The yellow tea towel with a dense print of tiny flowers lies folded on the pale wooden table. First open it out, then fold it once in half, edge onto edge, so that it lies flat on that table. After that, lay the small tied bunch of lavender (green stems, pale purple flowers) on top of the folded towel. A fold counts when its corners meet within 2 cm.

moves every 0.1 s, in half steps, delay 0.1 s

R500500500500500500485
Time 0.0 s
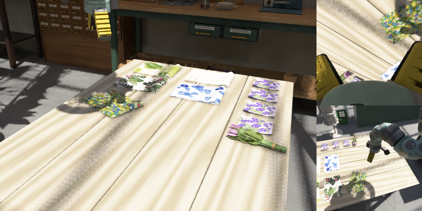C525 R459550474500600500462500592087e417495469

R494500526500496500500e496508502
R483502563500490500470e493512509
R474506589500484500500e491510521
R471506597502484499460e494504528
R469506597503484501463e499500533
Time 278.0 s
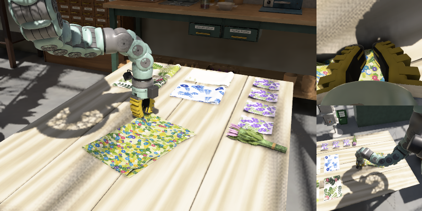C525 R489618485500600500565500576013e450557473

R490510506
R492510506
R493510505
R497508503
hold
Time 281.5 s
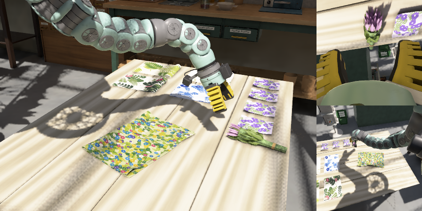C525 R551595457548585478542500591069e485548459

hold
R499500503
R500500504
hold
hold
hold
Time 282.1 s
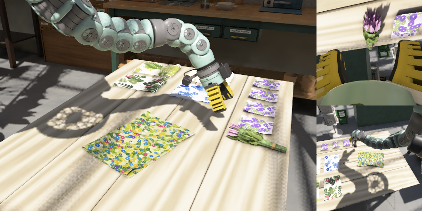C525 R551595458548585478541500591069e485548459

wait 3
Re501506502
hold
R499500498e500514504
Re497514503
R502500499e500512504
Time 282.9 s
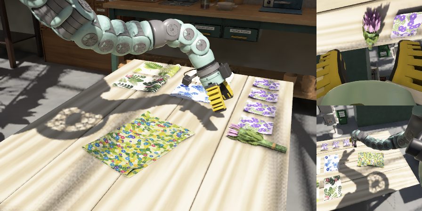C525 R550596458548585478541500591069e484551460

R503496501e500514506
Re499524509
R500498500e501522508
R503498497e505520507
Re502520506
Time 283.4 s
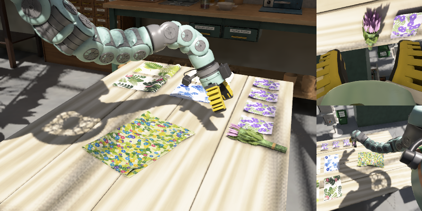C525 R551595458548585478541500591069e484555462

R502498499e503522507
R499502498498500501500e503524507
Re506524508
Re508522508
R502498499e507522506
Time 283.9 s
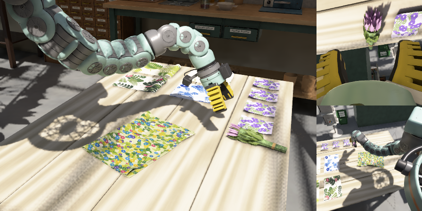C525 R551595458548585478541500591069e485561464

R502500499e509522505
Re509520505
Re509520505
R502500499e510518502
Re510520504
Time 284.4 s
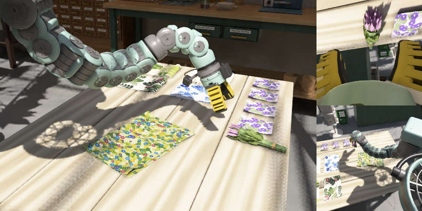C525 R551595458548585478541500591069e487567465

Re507514501
Re508512503
Re504510500
R503498501e507510501
Re509516501
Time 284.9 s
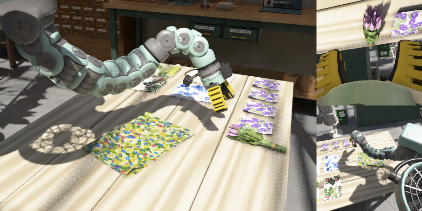C525 R551595458548585478541500591069e489570466

R499500498e509514501
Re509512501
Re506508500
Re504506500
R500504500e504506498
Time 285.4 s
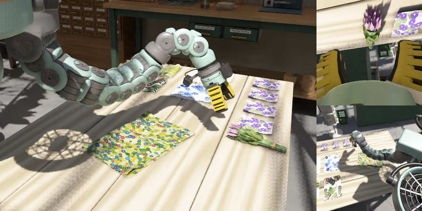C525 R551595458548585478541500591069e491573466

R500504500e504506498
Re502506499
hold
hold
hold
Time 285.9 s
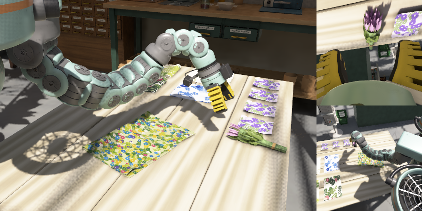C525 R551595458548585478541500591069e491574466

hold
R527518491499500498497
R553536480498500494500
R565544473498502494500
R561544475500500494500
R554548480500500494496
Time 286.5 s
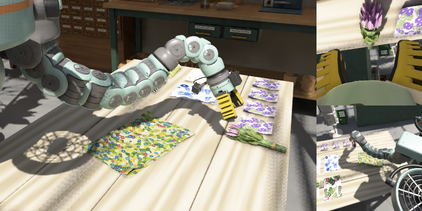C525 R561602454549584475543501590068e499575458

R546552481500500494500
R531552487
R520550492
R511542495
R507532497
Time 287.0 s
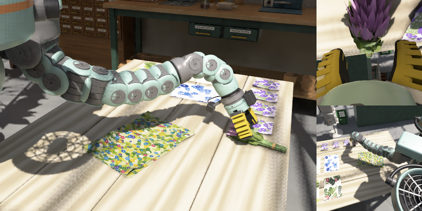C525 R570615450551582475543501590065e503578453

R504518500
hold
hold
hold
hold
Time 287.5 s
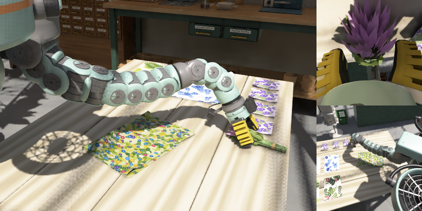C525 R571618449552582475543500590065e503579453

hold
hold
R499500498
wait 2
R500502500
hold
R500500500500500500460
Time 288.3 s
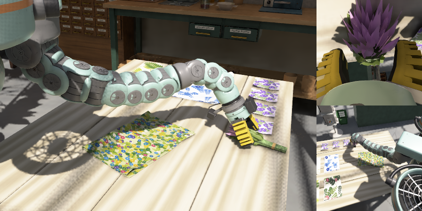C525 R571618449552582475543500590065e503579453

R500500500500500500460
R500500500500500500460
hold
R500500500500500500460
R500500500500500500463
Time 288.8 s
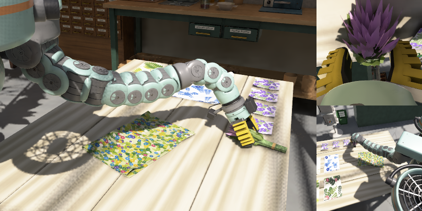C525 R571618449552582475543500590046e503579453

hold
hold
hold
hold
hold
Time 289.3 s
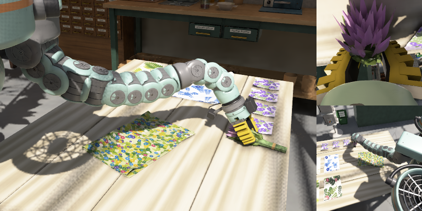C525 R571618449552582475543500590028e503579453

hold
R497490499
R494476500
R490460502
R483454507
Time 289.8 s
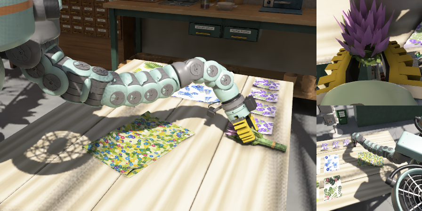C525 R570615449552582475543500590027e502578453

R465454510500494500500e472496511
R447458513500488500500e454504519
R433464515500486500500e441510535
R426470515498486501500
R427478513499486503500
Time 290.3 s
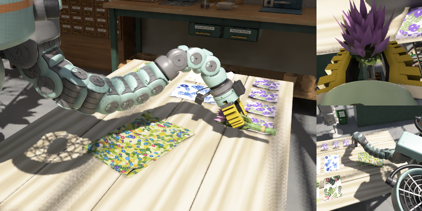C525 R555603453555582481533499594027e490580461

R435480510498488501500
R455488506498492501500
hold
hold
hold
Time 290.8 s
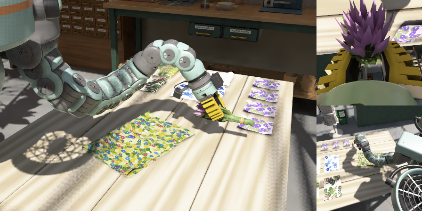C525 R546601455555582485527500596027e482580467

hold
hold
hold
hold
hold
Re500498500
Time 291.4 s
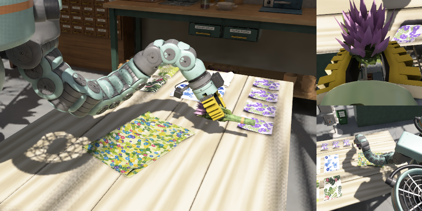C525 R546601455555582485527500596027e482580467

Re498498501
hold
Re494492500
R498502501e494492500
R498500501e496492502
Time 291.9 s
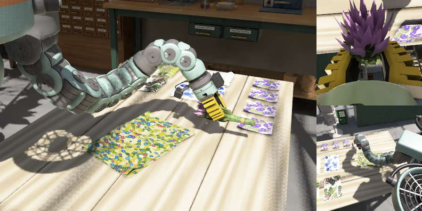C525 R546601455555582485527500596027e481579467

Re493490499
R500502500e490484498
Re490484498
hold
hold
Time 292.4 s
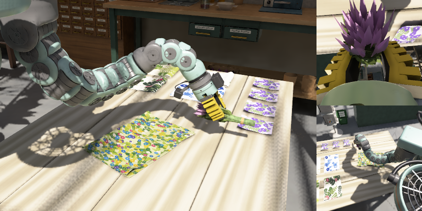C525 R545602455555582485527500596027e479576467

R501492497
hold
hold
hold
hold
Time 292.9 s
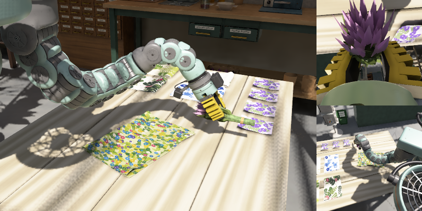C525 R546601455555582485527500596027e479575467

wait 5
R500500500
hold
hold
R500498500
R500490500e500490500
R500480500e500480500
R500468500e500468500
R500460500e500460500
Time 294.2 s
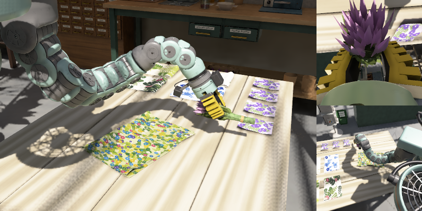C525 R546598455555582485527500596027e479572467

R500450500e503454501
R502450499e504454500
R502452499e502454499
R500452500e500452500
R498450501e498450501
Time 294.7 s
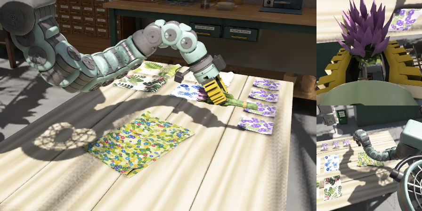C525 R546586455555582485527500596027e479560467

R500454500e500454500
R500458500e500456500
R500456500e500456500
R500458500e500458500
R500460500e500460500
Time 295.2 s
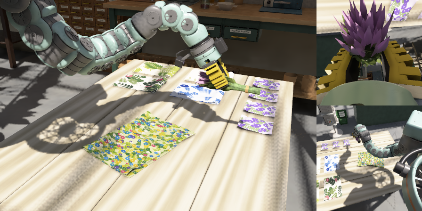C525 R546574455555582485527500596027e479548467

R500458500e500458500
R500456500e500458500
R500462500e500462500
R500464500e500464500
R500466500e500464500
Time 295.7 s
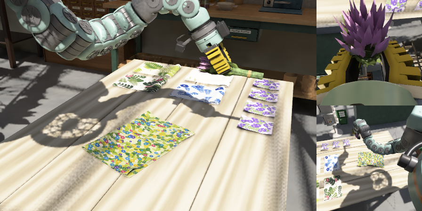C525 R546564455555582485527500596027e479538467

R500458500e503460501
R500458500e500458500
R500458500e500458500
R500462500e500460500
R500466500e498462501
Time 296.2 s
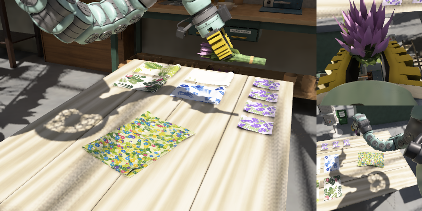C525 R546553455555582485527500596027e479527467

R501476502e497470499
R500488500
Re500496500
hold
hold
